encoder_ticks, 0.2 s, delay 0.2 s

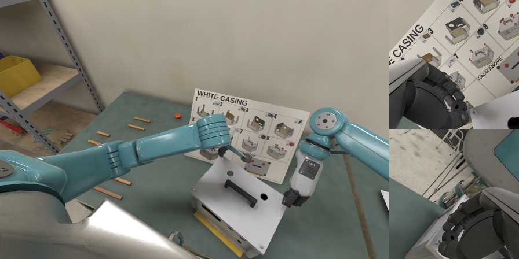R joints 71 19 -81 72 102 -104 -118, 395 -112 1028, 0 0 -100, -99 12 0, 17, tips 15 31 124, 24 60 126, 6 64 125. L joints 35 24 -51 116 10 -98 59, 446 115 1033, 0 0 -100, -100 -10 0, 16, tips 15 -32 124, 23 -62 125, 6 -64 124. Torso joints 459. Base. Head 28 48. Camera 97 37 1515, 59 32 -74, 47 -88 0
2853,2263,1125,2866,3211,864,702,17,15,31,124,24,60,126,6,64,125,2451,2326,1472,3373,2167,937,2719,16,15,-32,124,23,-62,125,6,-64,124,459,0,0,2048,2369,2590

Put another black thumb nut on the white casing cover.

2867,2254,1099,2860,3220,861,671,1,16,44,120,23,55,124,6,58,123,2449,2312,1463,3362,2149,932,2732,1,16,-50,118,22,-56,123,6,-53,120,459,0,0,2048,2368,2590
